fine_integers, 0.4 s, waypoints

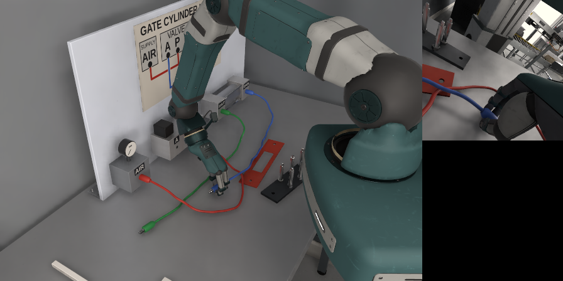R 294 -317 22, -10 -4 -99, -53 85 2, 11, tips 16 35 123, 21 60 124, 4 61 125. Base. Camera 306 497 713, 1 -83 -55, -100 -1 0
29379,-31705,2249,8339,-29212,166,1078,1584,3475,12293,2140,5960,12431,421,6146,12474,0,0,0

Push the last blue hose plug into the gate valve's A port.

30757,-33784,6485,4947,-29224,3453,0,1870,5926,11226,2012,4306,11741,414,5231,12087,-2,0,4
